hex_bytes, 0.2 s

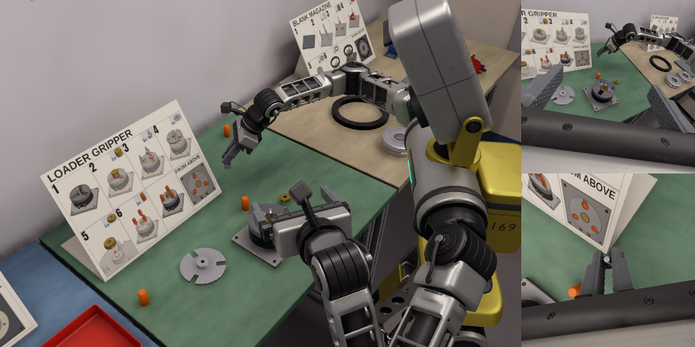R -105 870 1100, -56 82 -6, -11 -1 99, 11. L 45 567 598, -25 30 92, 96 -5 27, 110. Base. Camera 990, -1 64 76, 100 1 0

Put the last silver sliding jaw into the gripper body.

84E5B77937C17EF86FFFF800800800800800800000800800800
